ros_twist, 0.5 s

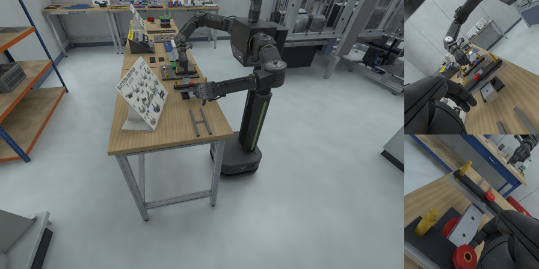R 445 -151 1014, -2 2 -100, 0 100 2, 21, tips 13 16 105, 12 61 105, 5 38 58, -9 35 52, -18 34 48. L 445 355 1070, 0 -34 -94, -1 94 -34, 52, tips 13 -7 105, 20 -71 106, 6 -72 105, -9 -34 55, -18 -33 50. Base. Camera 655 1177 1595, -19 -71 -67, -97 23 2

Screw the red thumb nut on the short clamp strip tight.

right_twist: {linear: {x: 0.000, y: 0.000, z: -0.001}, angular: {x: 0.00, y: 0.00, z: 0.00}}
right_gripper: {position: 0.009}
right_thumb: {thumb_x: -0.028, thumb_y: 0.021, thumb_z: 0.000}
right_index: {index_x: 0.029, index_y: -0.021, index_z: -0.001}
right_middle: {middle_x: 0.000, middle_y: 0.000, middle_z: 0.000}
right_ring: {ring_x: 0.000, ring_y: 0.000, ring_z: 0.000}
right_little: {little_x: 0.000, little_y: 0.000, little_z: 0.000}
left_twist: {linear: {x: 0.000, y: 0.000, z: 0.000}, angular: {x: 0.00, y: 0.00, z: 0.00}}
left_gripper: {position: 0.052}
left_thumb: {thumb_x: 0.000, thumb_y: 0.000, thumb_z: 0.000}
left_index: {index_x: 0.000, index_y: 0.000, index_z: 0.000}
left_middle: {middle_x: 0.000, middle_y: 0.000, middle_z: 0.000}
left_ring: {ring_x: 0.000, ring_y: 0.000, ring_z: 0.000}
left_little: {little_x: 0.000, little_y: 0.000, little_z: 0.000}
cmd_vel: {linear: {x: 0.000, y: 0.000}, angular: {z: 0.000}}
